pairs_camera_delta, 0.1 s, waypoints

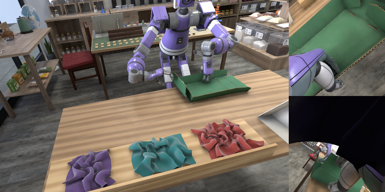R 148 -101 1136, 74 50 45, 66 -66 -35, 51, tips 15 14 125, 21 80 125, 4 80 125, -12 81 122. L 412 -135 1250, -1 47 88, -17 -87 46, 21, tips 15 -31 124, 21 -66 125, 4 -69 125, -13 -62 122. Base. Camera 658, -7 -82 -57

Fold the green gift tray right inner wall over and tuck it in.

R: position x=+0 y=+1 z=+0 grip=-1 thumb thumb_x=+0 thumb_y=+0 thumb_z=+0 index index_x=+0 index_y=+0 index_z=+0 middle middle_x=+0 middle_y=+0 middle_z=+0 ring ring_x=+0 ring_y=+0 ring_z=+0 | L: position x=-2 y=-7 z=+11 rotation rx=+0.2 ry=+0.0 rz=+0.1 grip=-1 thumb thumb_x=+0 thumb_y=-2 thumb_z=+0 index index_x=+0 index_y=+1 index_z=+0 middle middle_x=+0 middle_y=+0 middle_z=-1 ring ring_x=+0 ring_y=+0 ring_z=+0 | base forward=+1 left=+0 turn_left=+0.0
